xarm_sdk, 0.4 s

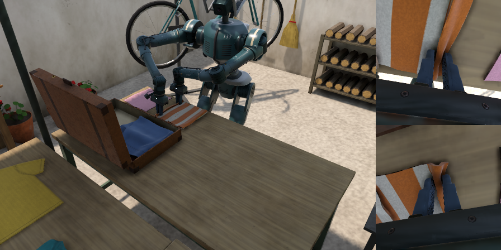R 451 -220 15, 10 -1 -100, -18 -98 0, 15. L 279 -188 15, 5 -1 -100, -18 -98 0, 14. Base. Camera 1713 791 1013, -70 -44 -56, -52 85 -2
right.set_servo_cartesian([450.8, -219.9, 15.3, -179.7, -5.6, -10.2])
right.set_gripper_position(113)
left.set_servo_cartesian([279.2, -188.2, 15.0, -179.8, -3.2, -10.2])
left.set_gripper_position(109)
base.move(0.0, 0.0, 0.0)

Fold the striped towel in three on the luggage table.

right.set_servo_cartesian([451.8, -215.0, 10.4, -180.0, -5.0, -10.2])
right.set_gripper_position(57)
left.set_servo_cartesian([280.7, -181.0, 8.9, -179.9, -3.1, -10.3])
left.set_gripper_position(53)
base.move(0.1, -0.2, 0.0)
